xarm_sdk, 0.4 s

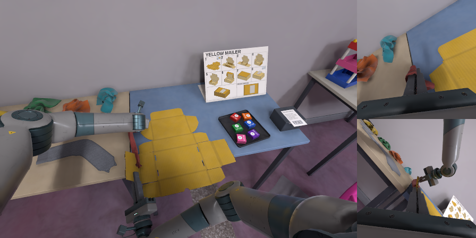R 496 95 809, 99 9 8, 2 -75 66, 2. L 809 92 818, 70 16 -69, -11 -94 -33, 3. Base. Camera 134 -16 1513, 67 -15 -73, -21 -98 0
right.set_servo_cartesian([495.8, 95.3, 808.9, 83.1, -48.2, 100.5])
right.set_gripper_position(14)
left.set_servo_cartesian([808.7, 91.7, 817.7, -154.4, -39.6, -24.0])
left.set_gripper_position(21)
base.move(0.0, 0.0, 0.0)

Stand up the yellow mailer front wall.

right.set_servo_cartesian([495.6, 83.4, 813.6, 64.5, -76.1, 117.4])
right.set_gripper_position(0)
left.set_servo_cartesian([820.3, 93.2, 818.6, -154.5, -39.7, -24.0])
left.set_gripper_position(0)
base.move(0.0, 0.2, 0.0)
